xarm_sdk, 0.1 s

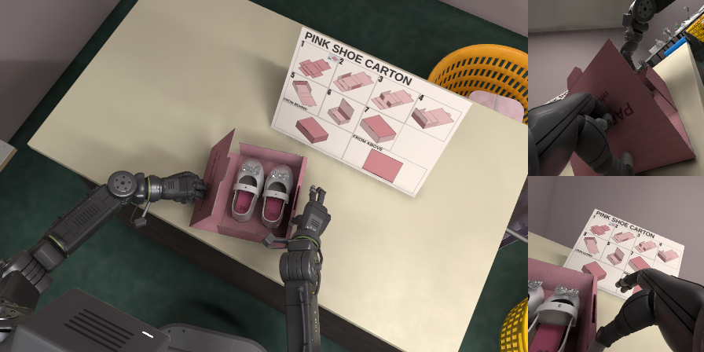R 505 -189 99, 45 23 -86, 86 -37 35, 81, tips 15 -10 102, 20 89 104, 5 90 106, -8 34 56, -18 33 50. L 493 60 46, 19 -53 -83, -29 78 -56, 18, tips 13 -6 94, 17 -35 54, 5 -37 62, -8 -34 56, -18 -33 50. Base. Camera 120 -180 1281, 35 8 -93, 22 -97 0
right.set_servo_cartesian([505.5, -188.9, 99.4, 157.8, -21.5, 75.3])
right.set_gripper_position(850)
right.move_thumb(15.0, -10.2, 101.8)
right.move_index(19.8, 89.4, 104.2)
right.move_middle(5.3, 89.8, 105.5)
right.move_ring(-8.4, 33.6, 55.5)
right.move_little(-17.6, 33.1, 49.8)
left.set_servo_cartesian([492.5, 60.1, 46.1, -145.8, -0.2, -159.7])
left.set_gripper_position(185)
left.move_thumb(12.6, -5.7, 94.2)
left.move_index(17.2, -35.2, 53.5)
left.move_middle(5.2, -36.6, 62.4)
left.move_ring(-8.0, -34.2, 55.9)
left.move_little(-17.9, -32.9, 50.1)
base.move(0.0, 0.0, 0.0)

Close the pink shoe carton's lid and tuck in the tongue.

right.set_servo_cartesian([505.2, -189.2, 93.9, 157.1, -21.1, 75.7])
right.set_gripper_position(847)
right.move_thumb(7.0, -14.2, 99.8)
right.move_index(20.2, 89.1, 104.6)
right.move_middle(5.2, 90.0, 105.5)
right.move_ring(-8.6, 33.7, 54.9)
right.move_little(-18.2, 33.1, 49.4)
left.set_servo_cartesian([494.4, 63.0, 20.8, -151.2, 0.3, -159.7])
left.set_gripper_position(180)
left.move_thumb(13.2, -5.7, 94.1)
left.move_index(17.4, -34.7, 54.0)
left.move_middle(5.0, -36.6, 63.0)
left.move_ring(-8.1, -34.3, 55.9)
left.move_little(-17.7, -32.9, 50.9)
